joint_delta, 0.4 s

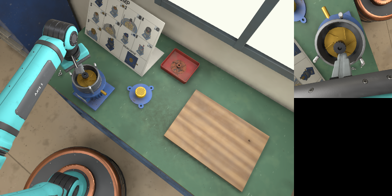R joints 1 -10 106 0 84 -56, 556 -5 178, 0 0 -100, -83 56 0, 0. Camera 226 -367 922, 36 8 -93, 27 -96 2

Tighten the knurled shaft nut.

R508501499500500492500
